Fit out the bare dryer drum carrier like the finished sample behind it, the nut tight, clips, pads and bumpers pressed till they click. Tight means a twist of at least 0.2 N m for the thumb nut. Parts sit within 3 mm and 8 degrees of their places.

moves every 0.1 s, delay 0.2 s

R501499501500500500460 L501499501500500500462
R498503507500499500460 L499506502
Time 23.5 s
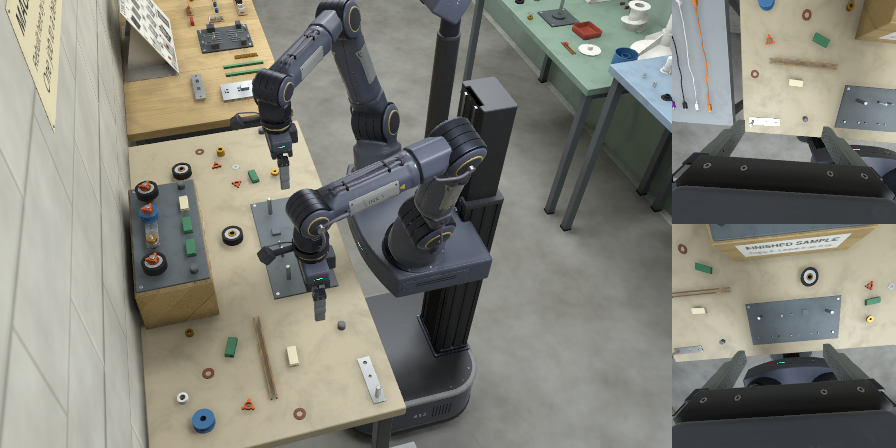C545 R464750541500600500473500596110e498690612 L486758454500600500473500596110e555691492

R494508515500499500460 L497517503
R487515527500498500500 L493533505500501500500
R481520538500497500460 L490547507
R478524544500496500460 L488555508500501500500
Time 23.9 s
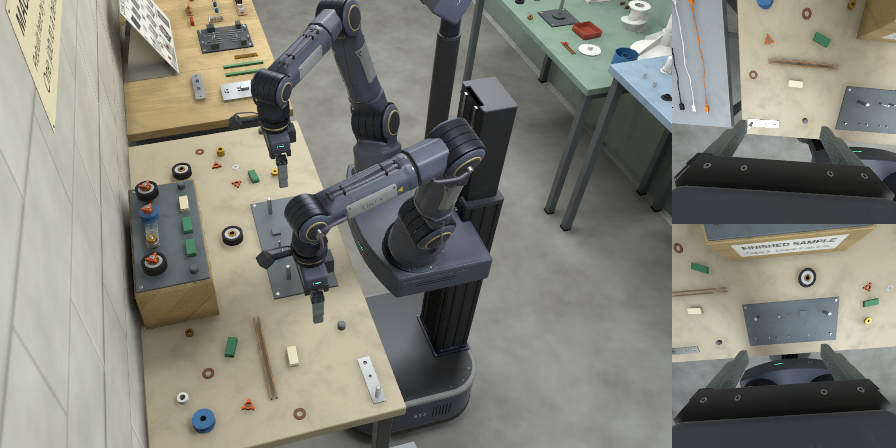C545 R461754546500600500471500596089e498689615 L485765455500600500473500596091e553691491

R477525546500496500472 L488557508499501501500
R478526545500496500500 L488557507499502501500
R479525544500496500500 L488555507
R478525544500496501500 L488556507500501500500
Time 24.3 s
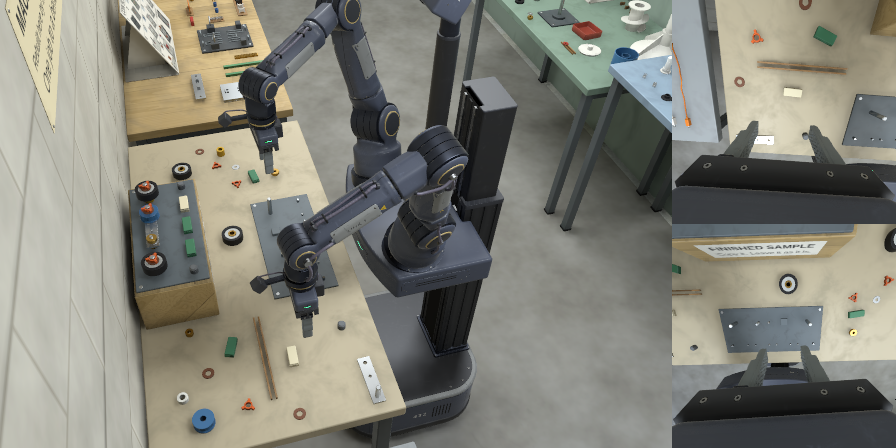C545 R451764564501600500466500594047e498689624 L479788457500600500475500597072e543693486

R477525545500496501500 L488556507500501500500
R478525544500496500500 L490549506500502501500
R478525545500496500500 L493538505
R478525545500496500500 L496523503
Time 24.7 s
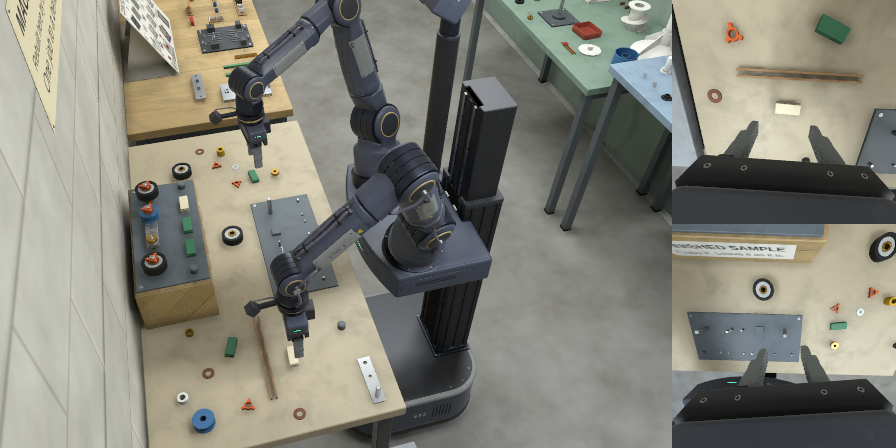C545 R441775581500600500460500592047e497690630 L474811460501600500477500597072e529700480

R478525545500496501500 L498509502
R478525544500496501500
R478525543501496500500
R477526545501496500500
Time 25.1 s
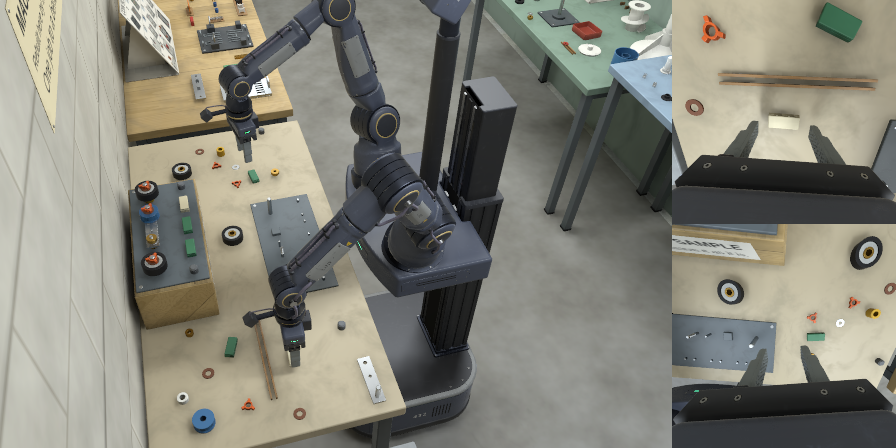C545 R432785599500600499455501589047e494692633 L473817460500600500478500597072e525702478

R477526545500496500500
R478524544500496501500
R478525544500496501500
R479525543500496501500
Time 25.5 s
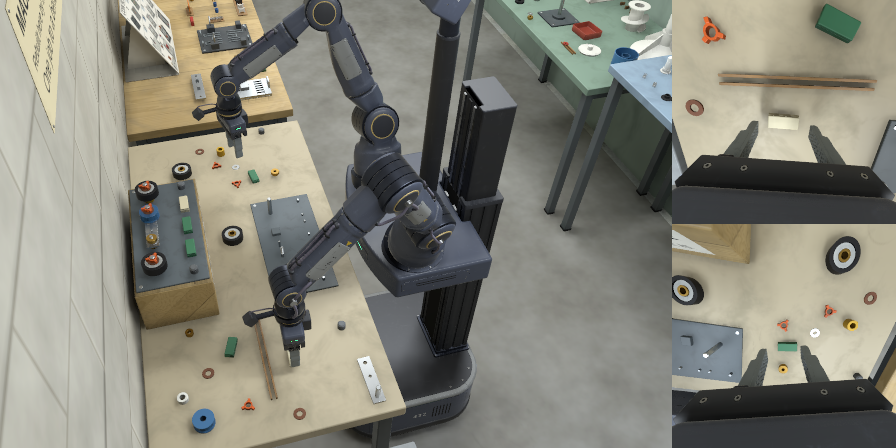C545 R421796617501600500450500586047e486696635 L473817460500600500478500597072e525702478

R478525544500496501500
R477525544500496501500
R477525544500496500500
R481522538501497500500
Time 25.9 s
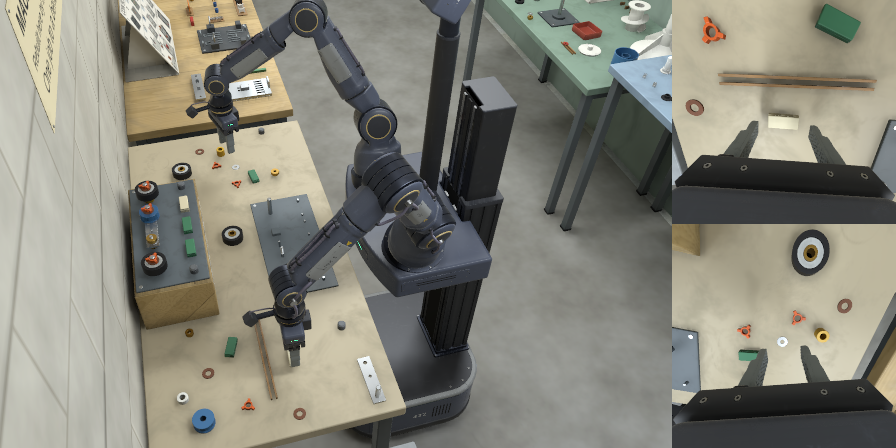C545 R412807635500600499445500583047e476703639 L473817460500600500478500597072e525702478

R486517529501498501500
R492510518500498501500
R497503507
hold
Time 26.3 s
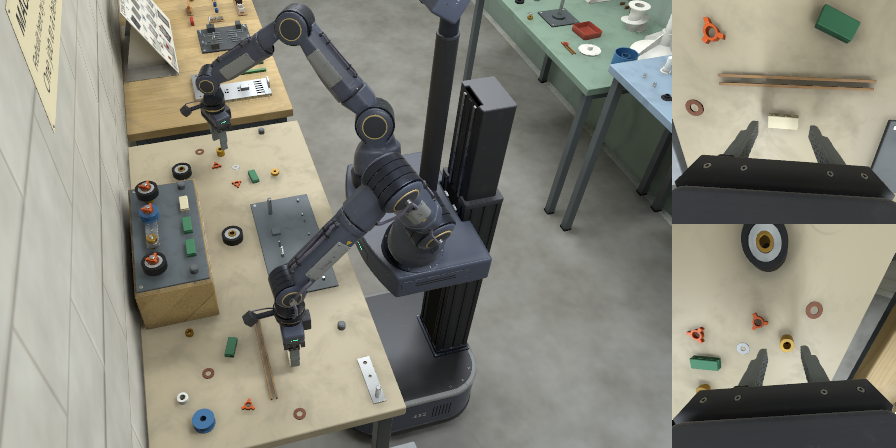C545 R405814647500600500442500581047e469710643 L473817461500600500478500597072e525702478

L501500500
hold
hold
hold
R501498500 L502499500
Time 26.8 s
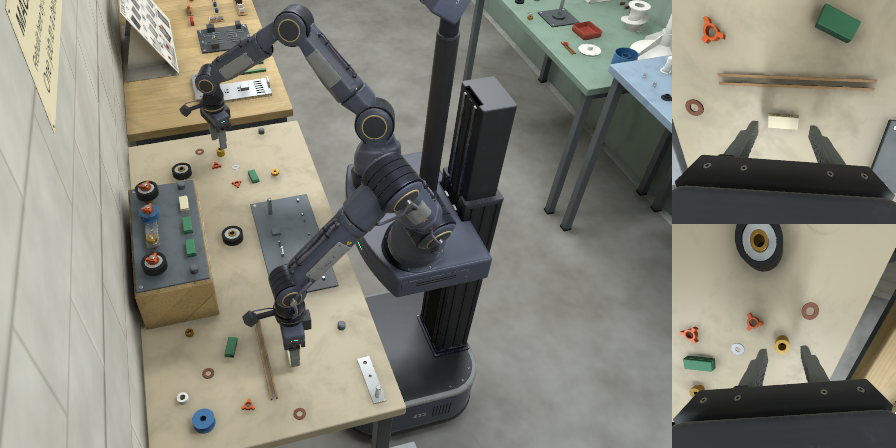C545 R405815648500600500441500581047e469711643 L473817461500600500478500597072e525702478

hold
hold
R502499500
hold
hold
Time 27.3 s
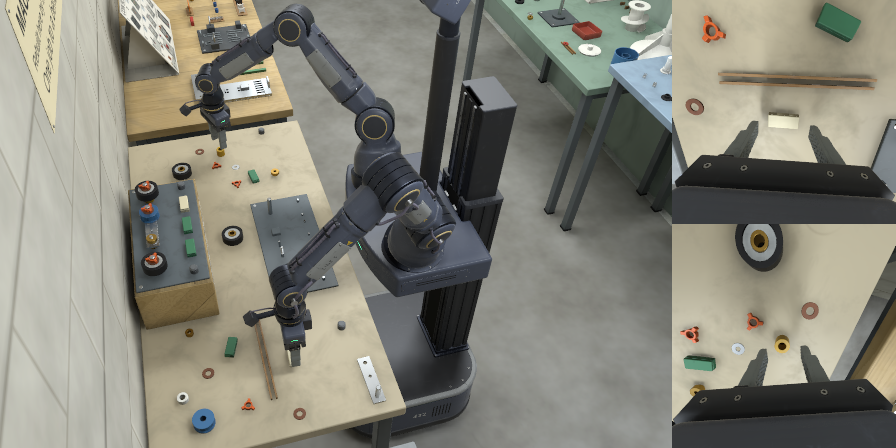C545 R405814648500600500441500581047e469710643 L473817461500600500478500597072e525702478

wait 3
L500509500
L500517499
L500519499
L501513499
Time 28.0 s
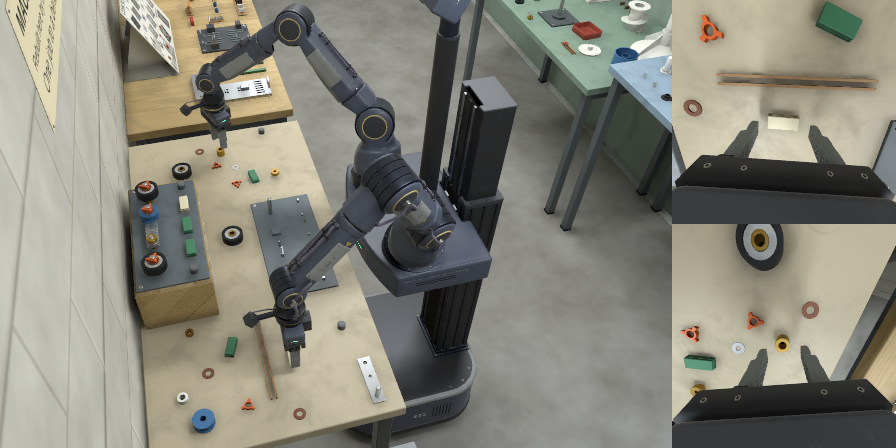C545 R405814648500600500441500581047e469710643 L473820460500600500478500597072e523703477

L501506500500500500500
hold
hold
L501499501500500500460
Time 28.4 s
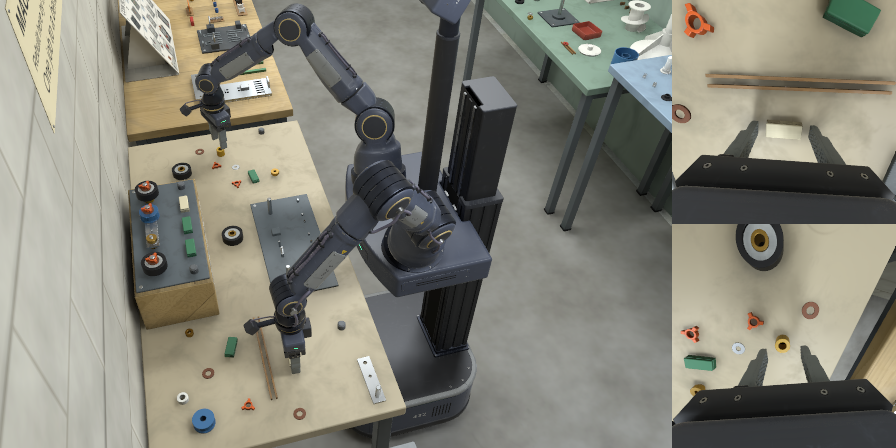C545 R405814648500600500441500581047e469710643 L473824460500600500477500597072e521705476

L501499500500500500460
L501499500500500500460
L501499500500500500460
L501500500500500500460
L501500500500500500490
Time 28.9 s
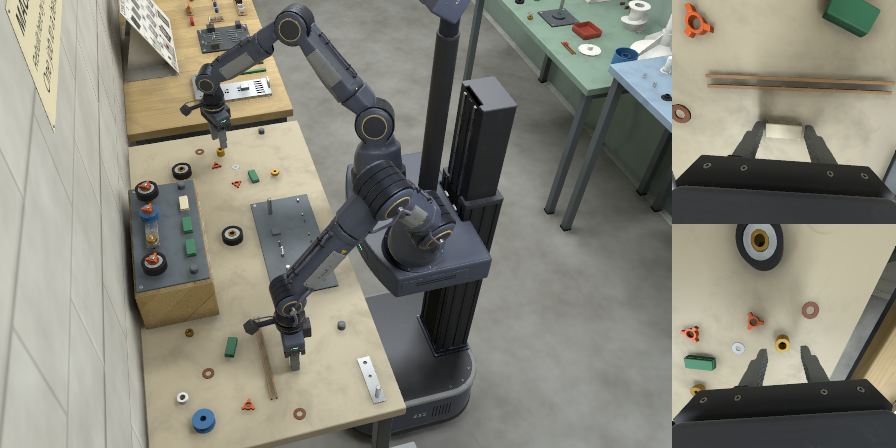C545 R405814648500600500441500581047e469710643 L473824460500600500477500597050e521705476

L501500500500500500490
L501500500500500500490
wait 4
L502491505
L504483513
L508483530
L513490546
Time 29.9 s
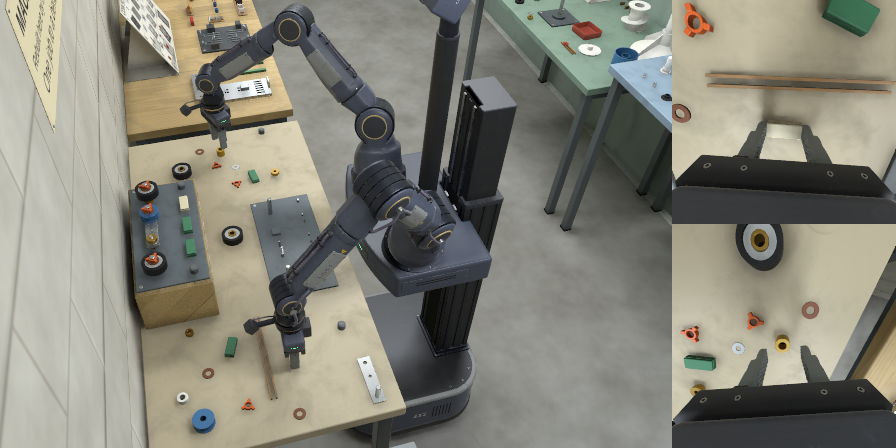C545 R405814648500600500441500581047e469710643 L473822462500600500477500597049e523703478

L514495557500499500500
L512497559
L509497558
L507497558
